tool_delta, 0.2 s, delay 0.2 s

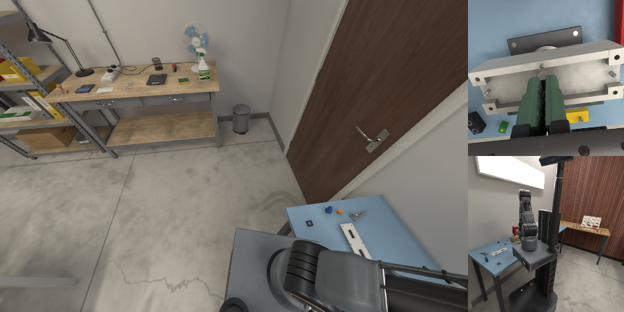R 500 679 -116, 20 98 3, 14 0 -99, 5. Base. Camera 1617, 0 77 63, 100 0 0

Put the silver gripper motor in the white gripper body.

R495500521500500500496 B500500500
